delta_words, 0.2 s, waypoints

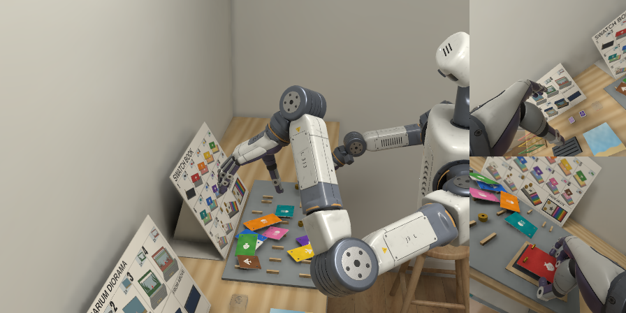R 255 990 1798, -14 98 -12, -98 -12 15, 33, tips 16 14 112, 16 80 112, 7 45 63, -11 43 56, -22 42 51. L 26 601 1132, 0 100 0, 98 0 -19, 96, tips 15 12 123, 21 -106 124, 4 -106 125, -13 -107 122, -28 -104 102. Base. Camera 1015, -1 42 91, 100 2 0

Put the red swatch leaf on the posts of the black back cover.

R down 6 near 1 tipaway 0 close 15t500505500i500495499m500500500r500500500l500500500 L right 0
